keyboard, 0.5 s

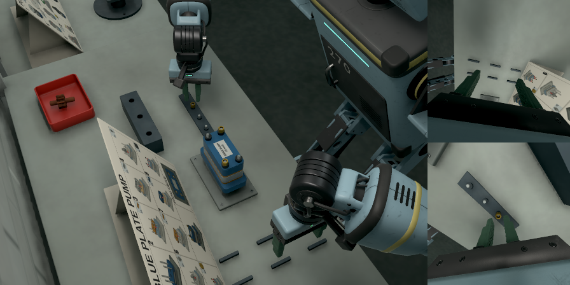R -73 940 896, 0 100 0, -100 0 7, 22. L 152 794 378, 0 100 0, -89 0 -45, 78. Base. Camera 992, -1 79 61, 100 1 0

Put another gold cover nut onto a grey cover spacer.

R> f10 q12
